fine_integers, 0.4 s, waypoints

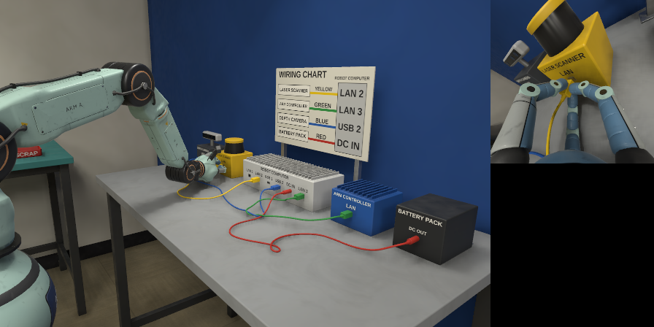R 701 404 41, 85 49 -19, 5 -43 -90, 9, tips 0 -17 146, 3 1 142, -14 9 145. Base. Camera 18 -729 381, 56 79 -24, 82 -58 0
70082,40383,4054,-17853,5906,-10363,851,0,-1674,14572,304,129,14221,-1407,903,14543,0,0,0

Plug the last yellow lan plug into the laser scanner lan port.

69486,41176,3963,-17772,7101,-11056,1221,0,-1686,14515,560,250,14247,-1590,898,14477,-13,-3,1
